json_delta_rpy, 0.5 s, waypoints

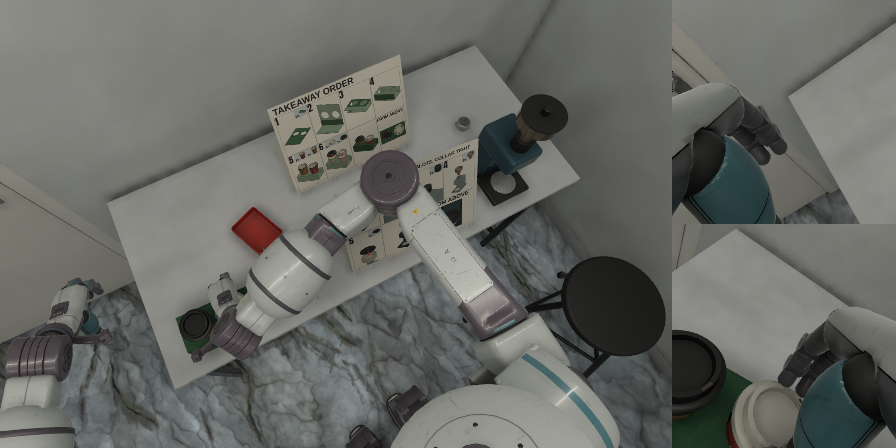R 635 159 898, -1 0 -100, 97 -22 -1, 63, tips 21 17 153, 29 99 154, 5 100 155. L 775 400 1020, 0 0 -100, -98 22 0, 89, tips 21 -3 153, 30 -112 154, 6 -112 154. Base. Camera 326 70 2030, 27 -22 -94, -61 -79 1

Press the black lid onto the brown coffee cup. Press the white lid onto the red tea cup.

{"right": {"position": {"x": -0.2, "y": -0.8, "z": 11.4}, "grip": 0.54, "thumb": {"thumb_x": 0.0, "thumb_y": -1.0, "thumb_z": 0.1}, "index": {"index_x": 0.0, "index_y": 1.1, "index_z": 0.1}, "middle": {"middle_x": 0.1, "middle_y": 0.8, "middle_z": 0.1}}, "left": {"position": {"x": 0.2, "y": -0.2, "z": -0.4}, "thumb": {"thumb_x": -0.1, "thumb_y": -0.3, "thumb_z": 0.0}, "index": {"index_x": 0.0, "index_y": 0.2, "index_z": 0.0}, "middle": {"middle_x": 0.0, "middle_y": 0.2, "middle_z": 0.0}}, "base": {"forward": 0.1, "left": -0.2, "turn_left": 0.0}}
